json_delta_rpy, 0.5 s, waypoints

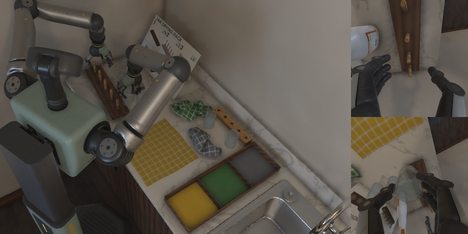R 477 47 1107, 0 20 -98, -74 66 13, 54, tips 0 -39 145, 23 22 147, 0 33 146, -23 25 146. L 550 312 1094, 9 14 -99, -84 55 0, 83, tips 0 51 145, 23 -49 147, 0 -49 147, -23 -49 147. Base. Camera -400 -730 2320, 56 32 -76, 57 -82 8

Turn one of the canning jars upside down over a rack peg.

{"right": {"position": {"x": -11.5, "y": 67.4, "z": -7.9}, "rotation": {"roll": -7.2, "pitch": -2.8, "yaw": 2.7}, "grip": 0.31, "thumb": {"thumb_x": 0.0, "thumb_y": 13.1, "thumb_z": -2.0}, "index": {"index_x": 0.0, "index_y": -6.2, "index_z": -1.5}, "middle": {"middle_x": 0.0, "middle_y": -6.4, "middle_z": -1.0}, "ring": {"ring_x": 0.0, "ring_y": -8.4, "ring_z": -2.0}}, "left": {"position": {"x": 6.9, "y": 22.5, "z": -1.3}, "rotation": {"roll": 0.3, "pitch": -0.2, "yaw": 0.0}, "grip": 0.65, "thumb": {"thumb_x": 0.0, "thumb_y": -0.4, "thumb_z": 0.0}, "index": {"index_x": 0.0, "index_y": -0.3, "index_z": 0.0}, "middle": {"middle_x": 0.0, "middle_y": 0.3, "middle_z": 0.0}, "ring": {"ring_x": 0.0, "ring_y": -0.3, "ring_z": 0.0}}, "base": {"forward": 0.0, "left": -0.1, "turn_left": 0.0}}
